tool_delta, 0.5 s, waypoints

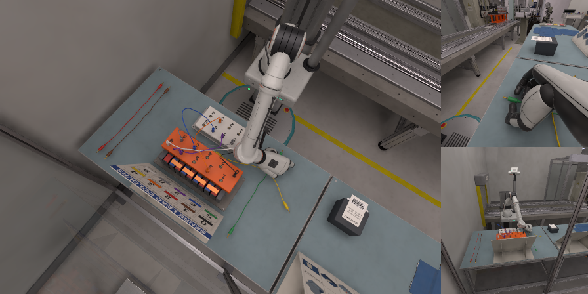R 346 1111 373, 31 83 46, 82 1 -57, 13, tips 24 42 155, 25 91 156, 9 62 105, -14 57 93, -30 56 84. Base. Camera 1113, 5 94 35, 100 -5 0

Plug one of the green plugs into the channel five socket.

R497499503500500500494t500504500i500496500m500500500r500500499l500500500
